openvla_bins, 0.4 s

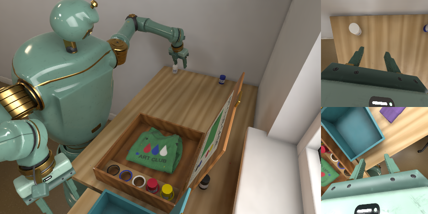R -249 244 503, 16 86 48, -70 44 -56, 55. L 123 -263 1219, 20 57 80, 77 42 -49, 59. Base. Camera 672, 1 -78 -63

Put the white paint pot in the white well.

128 128 128 128 128 128 129 117 109 163 132 100 99 138 128 128 128
